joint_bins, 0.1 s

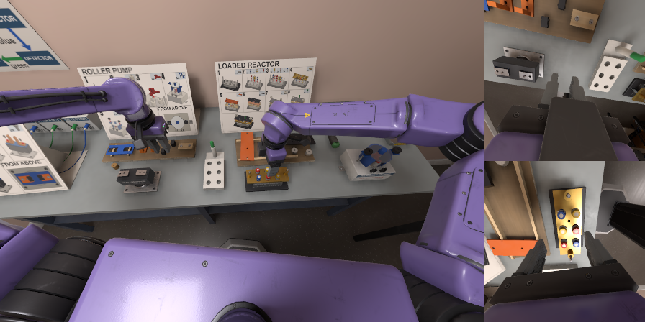R joints 112 30 67 113 79 86 126, 419 -62 122, 0 0 -100, -96 -27 0, 72. L joints 159 55 17 121 -42 -80 69, 424 308 162, 0 0 -100, 15 -99 0, 25. Torso joints 780. Base. Head 5 59. Camera 117 6 620, 52 5 -85, 9 -100 0

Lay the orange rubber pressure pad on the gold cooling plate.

126 120 128 114 131 128 93 195 129 128 128 129 128 128 128 68 128 128 128 128 128 128
